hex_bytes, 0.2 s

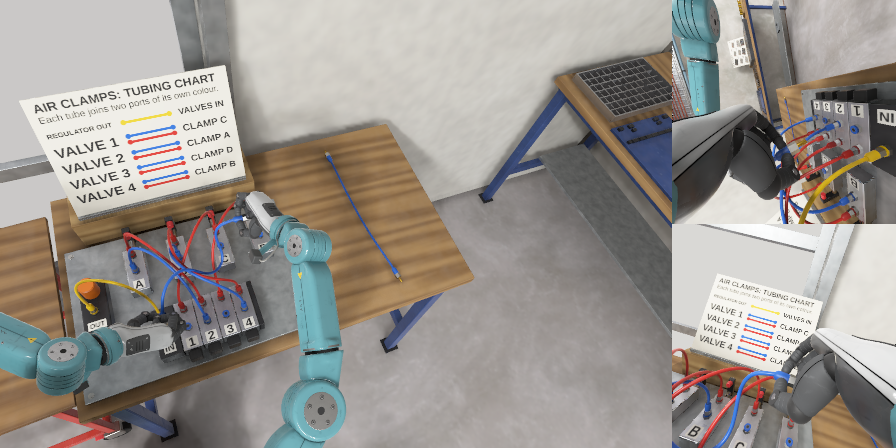R -109 862 495, -57 81 13, -25 -33 91, 2, tips 18 34 106, 19 58 107, 7 45 63. L -235 915 297, 1 62 78, -100 -4 5, 1, tips 19 -35 106, 19 -57 107, 7 -45 63. Base. Camera 1125, 11 86 50, 99 -12 0

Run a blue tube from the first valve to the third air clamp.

7D280A7E37908F594BFE78048137EE80080080080080080082E7DE82C7F478C7DFFFF800800800800800800800800800800800800
